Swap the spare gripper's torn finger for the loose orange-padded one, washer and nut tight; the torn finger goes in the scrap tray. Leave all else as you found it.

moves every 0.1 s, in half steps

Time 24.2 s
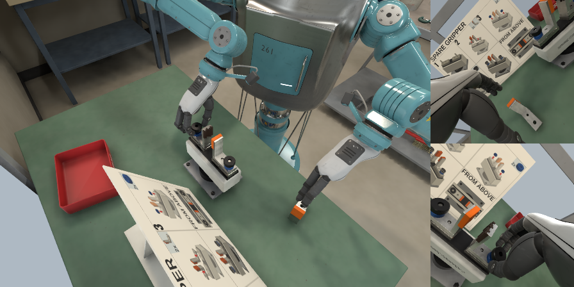C552 R489620355500600500422500438027t515526624i521567625m504568625e460560425 L559623315500600500578500562096t515512623i521394624m504394625e638610348

R500500500500482500500t500503500i500496500m500496500
R501500502500462500500t500503500i500496500m500496500
R501500502500454500500t500504499i500498499m500499500
R500498500500456500500t501515496i500492497m500497498
R500488500500472500500t502524491i499485495m500494497
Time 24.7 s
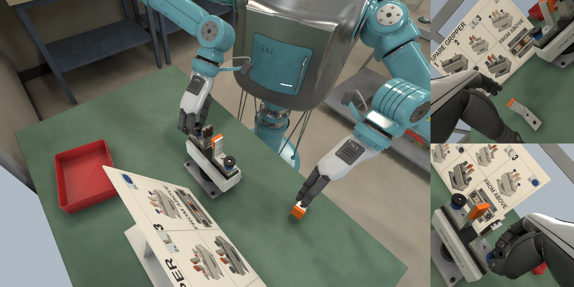C552 R489620356499600501446500416021t515529624i521565625m504565625e455561430 L559623315500600500578500562096t515512623i521394624m504394625e638610348

R500478500t503526491i499484495m500492497
R500474500i499483494m500491497
R500478500t502524491
R500486500
R500494500
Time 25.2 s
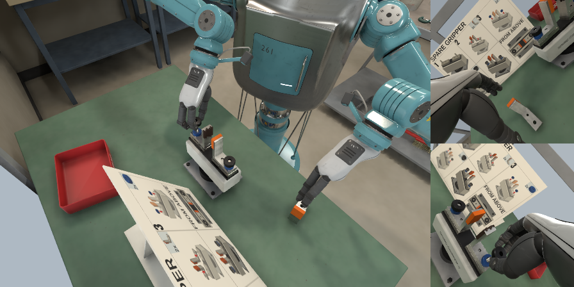C552 R489615356500600500448500415019t515531624i522564625m503565625e454559432 L559623315500600500578500562096t515512623i521394624m504394625e638610348

hold
hold
R504498524500510500500
R507496550500522500500
R509498564500530500500
R510506568500536500500
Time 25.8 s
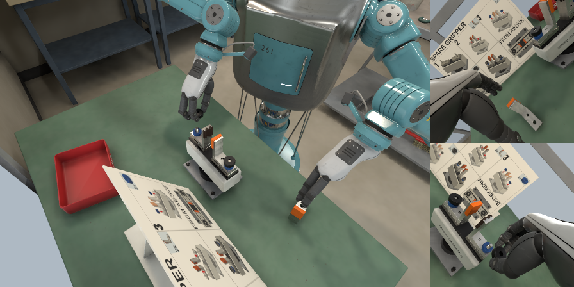C552 R491615364500600500437500423019t515531624i522564625m503565625e454557434 L559623315500600500578500562096t515512623i521394624m504394625e638610348

R511518563500536500500
R509534558500530500500e505500495
R506562546502518499500e501516489
R505588534
R503602518
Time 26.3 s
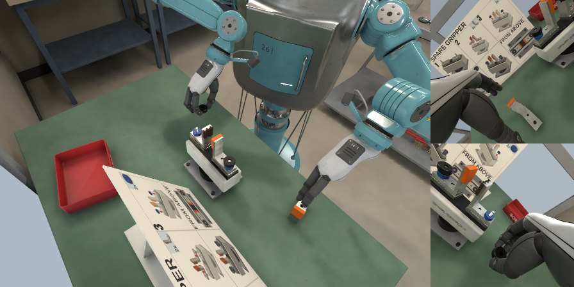C552 R493627378500600500422500438019t515531624i522564625m503565625e453560432 L559623315500600500578500562096t515512623i521394624m504394625e638610349

R502602506
R500586500
R501570502
R501554502m501490496
R500540500
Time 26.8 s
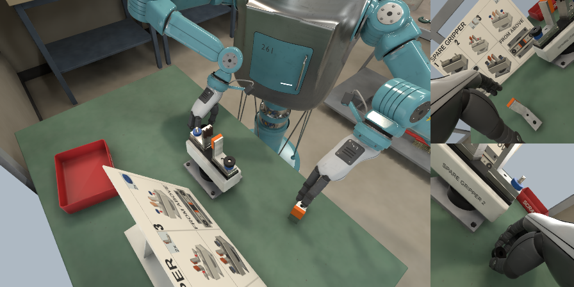C552 R493649379500600501422500438019t515531624i522564625m503565625e454573427 L559623315500600500578500562096t515512623i521394624m504394625e638610349

R499522498
hold
hold
hold
Rt500512496i499491497m501495498
Rt500501500i500499500m500499500
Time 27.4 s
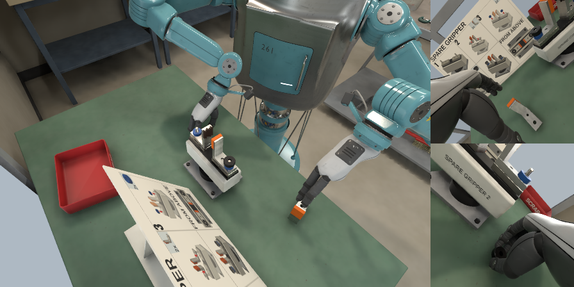C552 R493652379500600500422500438020t515530624i522564625m504565625e454575427 L559623315500600500578500562096t515512623i521394624m504394625e638610349

Rt500499500i500501500m500501500
Rt500499500i500502500m500502500
Rt500499500i500502500m500502500
Rt500498500i500503500m500503500
Rt500491500i500509500m500508500
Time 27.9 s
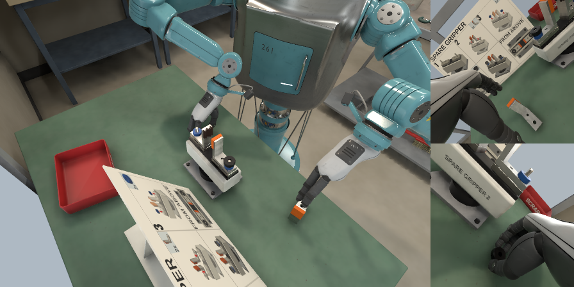C552 R493652379500600500422500438026t515527624i522568625m504568625e454575427 L559623315500600500578500562096t515512623i521394624m504394625e638610349

Ri500507500
hold
hold
Ri499501500
hold
R500490500
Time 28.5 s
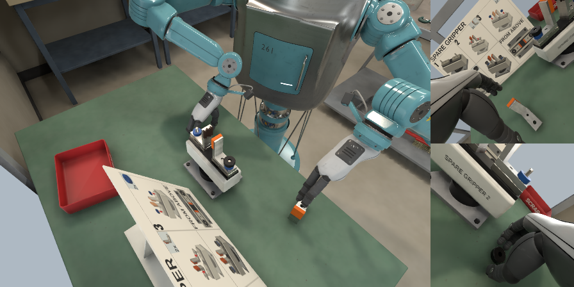C552 R493652379500600500422500438041t515519624i521575625m504575625e454575427 L559623315500600500578500562096t515512623i521394624m504394625e638610349

R500470500
R500458500
R500460500
R501474502
R500488500
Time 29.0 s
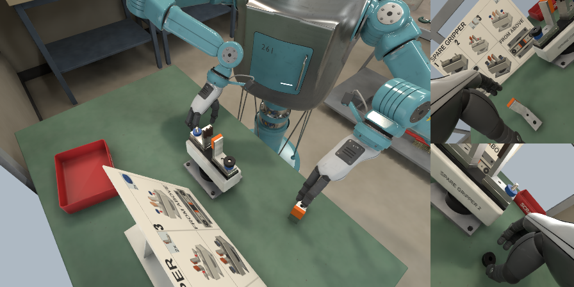C552 R493643379500600500422500438042t515519624i521575625m504575625e453570429 L559623315500600500578500562096t515512623i521394624m504394625e638610349

hold
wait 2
Rt500498501i500502501m500499500
Rt500492502i499509502m501491497
Rt500482501i497519501m501476479
Rt500475499i495524498m502470459
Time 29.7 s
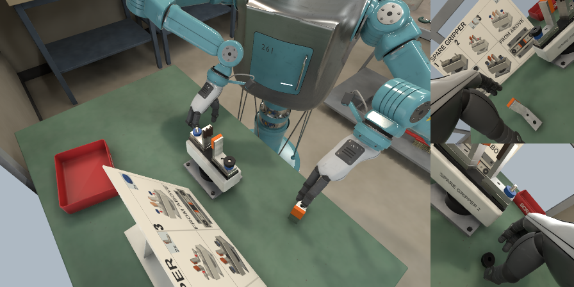C552 R493643379500600500422500438049t515510626i520586627m504563618e453570429 L559623315500600500578500562096t515512623i521394624m504394625e638610349

Rt500478497i495520496m502480460
Ri497511497m501494477
Ri499504499m500498491
Rm500500495
Rm500501496
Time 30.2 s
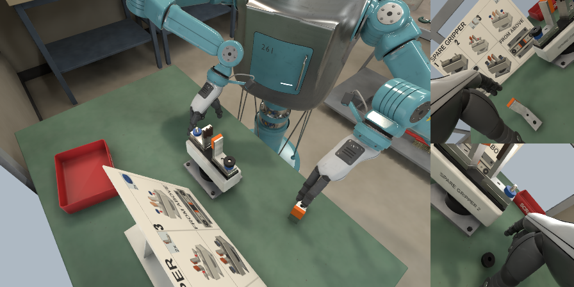C552 R493643379500600500422500438071t515488623i515606624m506543577e453570429 L559623315500600500578500562096t515512623i521394624m504394625e638610349

Rm500501497
hold
hold
R499472498t500509502i500497501
R501440496t500515502i500492502
R498418484t500515498i500489501
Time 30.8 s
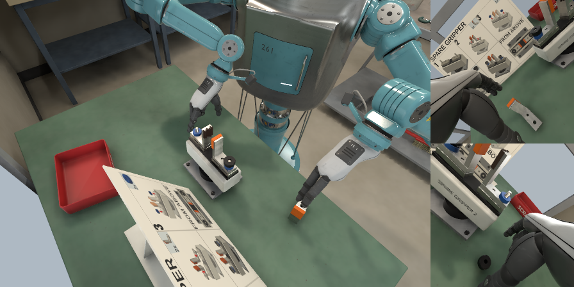C552 R493637378500600500422500438062t515496624i515602625m506544574e453566430 L559623315500600500578500562096t515512623i521394624m504394625e638610349

R494412469t500512493i500487497
R489424445t500510486i500489493e516458500
R486444427t501510485i500489486
R487470423t501510489i501488485
R487492431t500506495i501489490
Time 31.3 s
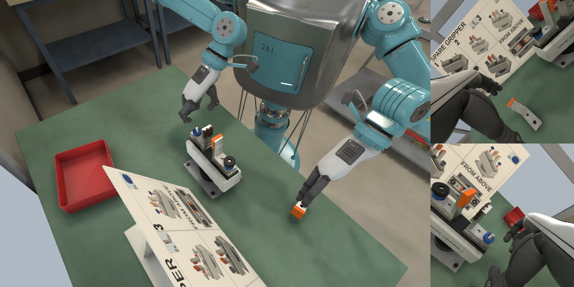C552 R490620363500600501422501438031t516516608i515579611m506544574e457558429 L559623315500600500578500562096t515512623i521394624m504394625e638610349

R491516451t500503498i501497496
R495534472t501503499i501497499
R497542488t501506499i501494499m500500499
R499538496t500501500i500498500m501500500
R500524500t500504499i500495499m500500499
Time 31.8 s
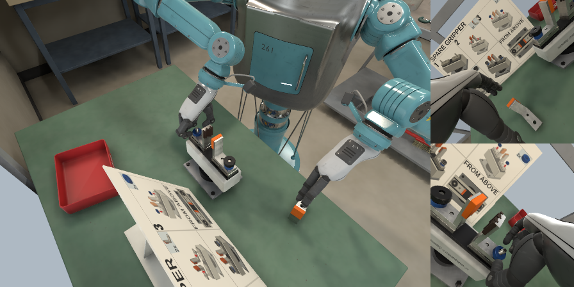C552 R489628356500600501422500438020t517522606i517571607m506544574e460563424 L559623315500600500578500562096t515512623i521394624m504394625e638610349

Rt500499500i500502500m500500501
hold
Rt500498501
Rt500502501i500497501
Rt501504501i500496501
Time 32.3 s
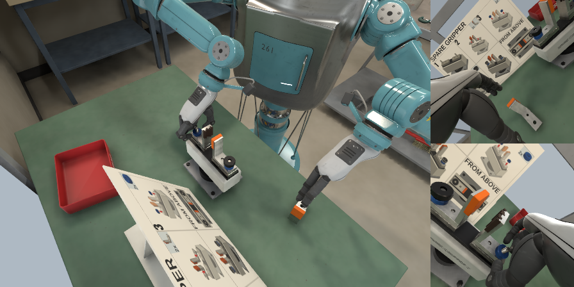C552 R489629356500600500422500438021t516522606i517572607m506544575e460564424 L559623315500600500578500562096t515512623i521394624m504394625e638610349

Rt501505500i500495500
Ri501495500
Ri501495500
Rt500502500i500495500
Rt500502500i500495500
